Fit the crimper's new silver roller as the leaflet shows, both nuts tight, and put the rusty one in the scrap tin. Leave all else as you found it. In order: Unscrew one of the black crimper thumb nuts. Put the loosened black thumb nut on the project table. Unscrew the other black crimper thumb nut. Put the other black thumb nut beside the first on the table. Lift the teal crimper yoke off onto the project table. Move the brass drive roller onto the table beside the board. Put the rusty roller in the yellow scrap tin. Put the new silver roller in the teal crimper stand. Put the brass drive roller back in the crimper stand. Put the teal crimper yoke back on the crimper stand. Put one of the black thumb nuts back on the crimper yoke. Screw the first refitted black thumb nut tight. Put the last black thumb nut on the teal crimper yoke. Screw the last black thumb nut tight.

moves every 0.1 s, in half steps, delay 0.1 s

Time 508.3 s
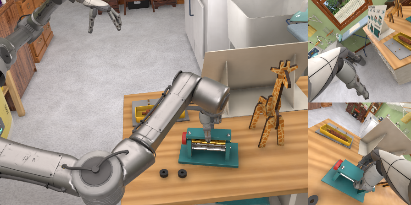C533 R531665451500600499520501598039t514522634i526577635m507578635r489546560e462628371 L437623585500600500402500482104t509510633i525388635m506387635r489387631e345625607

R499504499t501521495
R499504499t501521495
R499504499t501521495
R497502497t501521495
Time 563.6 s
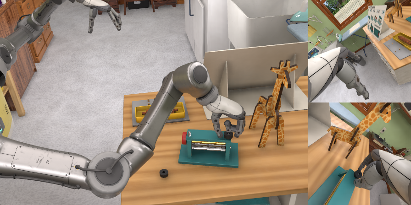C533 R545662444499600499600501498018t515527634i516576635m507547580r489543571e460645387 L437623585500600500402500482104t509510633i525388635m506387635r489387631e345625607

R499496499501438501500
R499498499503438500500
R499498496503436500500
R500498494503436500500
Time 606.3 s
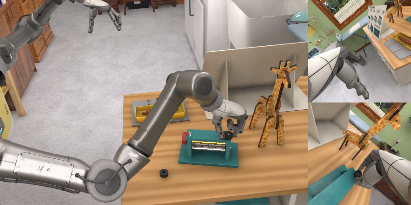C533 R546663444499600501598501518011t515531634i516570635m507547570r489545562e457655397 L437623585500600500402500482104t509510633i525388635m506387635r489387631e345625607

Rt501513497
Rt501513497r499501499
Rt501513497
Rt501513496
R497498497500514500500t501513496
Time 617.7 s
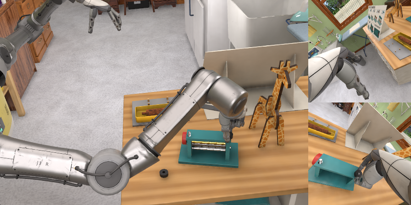C533 R546663444499600500552501585010t516533634i517571635m507548568r489546560e461646392 L437623585499600500402499482104t509510633i525388635m506387635r489387631e345625607

R496498499500574500500t501512497
R497498500500576500500t501512497i502486496
R497498500500576500500t501512497
R499500499499576501500t501513496
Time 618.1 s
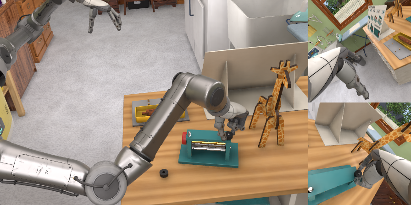C533 R545663444499600501589501545011t516532634i517571635m507549568r489547560e457654394 L437623585499600500402499482104t509510633i525388635m506387635r489387631e345625607

R497500500497576500500t501513496
R497498500497576500500t501513496
R499498499497576500500t501513496
R499498499497576500500t501513496
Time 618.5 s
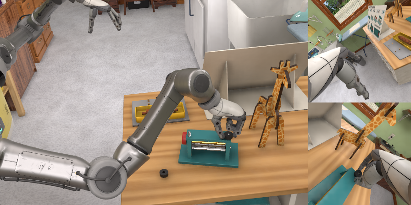C533 R545663444499600502600501491011t516532634i517570635m507549568r489547560e456655403 L437623585500600500402500482104t509510633i525388635m506387635r489387631e345625607

R497498500496576501500t501513497
R497498500497572503500t501513497
R499498499499570501500t501513497
R499498499497568500500t501514496
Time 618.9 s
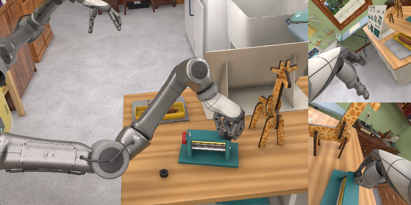C533 R545663444499600502581502442011t515531634i517570635m507549568r489547560e457649416 L437623585500600500402500482104t509510633i525388635m506387635r489387631e345625607

R497498500497552500500
R496498499499526501500
hold
hold
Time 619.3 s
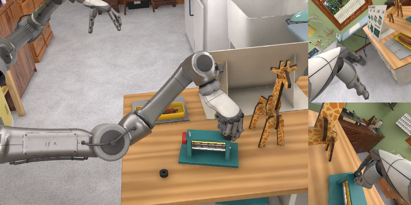C533 R545663445499600502565502424011t515532634i517570635m507549568r489547560e457644422 L437623585500600500402500482104t509510633i525388635m506387635r489387631e345625607

R497498497500500500500t501510498i501491498
Rt500504499i500497499
Rt500499500i500501500
hold
Rt500499500
Rt500499500i500501500
Rt499497500i500503500
Rt499492500i500508500m500499504r500499503
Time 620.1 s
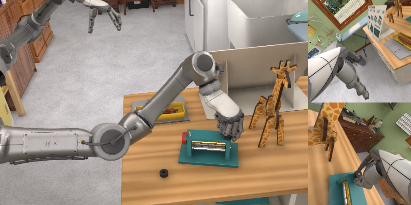C533 R545663445499600502565502424015t515529634i517573635m507549568r489547560e457644422 L437623585500600500402500482104t509510633i525388635m506387635r489387631e345625607

Rt498490500i499510500m500498507r500499506
Rt498491500i499509500m500498508r500499506
Ri499504500m499500507r500499506
Ri500502500m499500505r500498505
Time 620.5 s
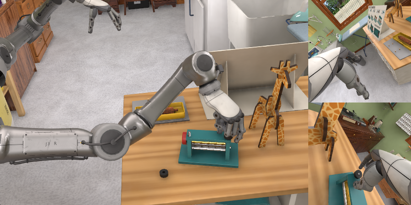C533 R545663445499600502565502424030t513518634i516583635m507547576r489545567e457644422 L437623585500600500402500482104t509510633i525388635m506387635r489387631e345625607

Rm500500504
Rm500500502r500499502
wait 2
R497498497500496500500
R497498497501474499500
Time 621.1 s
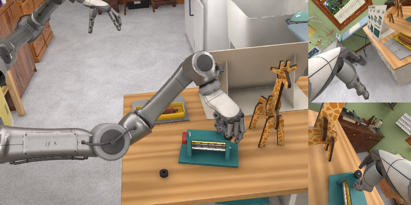C533 R545663445499600502565502424031t513517634i516584635m507547580r489543571e457644422 L437623585500600500402500482104t509510633i525388635m506387635r489387631e345625607

R499498496501450499500
R500498494501440499500
R499498496501438501500
R497498497501436501500
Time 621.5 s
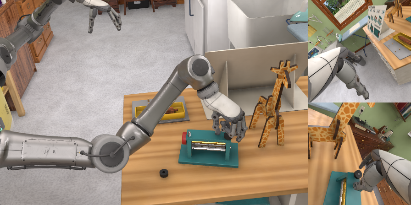C533 R545663444499600501587502451031t513517634i516584635m507547580r489543571e457652413 L437623585500600500402500482104t509510633i525388635m506387635r489387631e345625607

R499498499501436499500
R500498497501436499500
R499498496503436500500
R499498496503442500500
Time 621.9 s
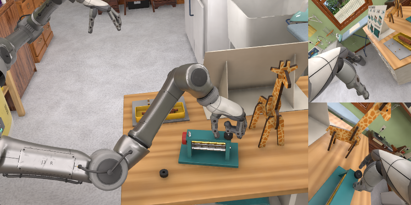C533 R545663445498600500600502496032t513517634i516584635m507547580r489543571e456656404 L437623585500600500402500482104t509510633i525388635m506387635r489387631e345625607

R499498496503464500500
R500498497503486500500
hold
hold
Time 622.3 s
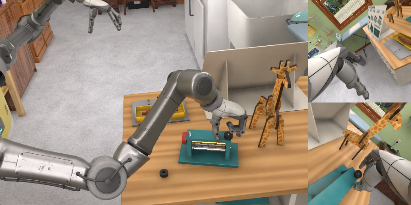C533 R546663444498600501598502518032t513517634i516584635m507547580r489543571e456656401 L437623585500600500402500482104t509510633i525388635m506387635r489387631e345625607

hold
R497498497
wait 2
Rt500502500i500499500
Rt501505500i500495500
hold
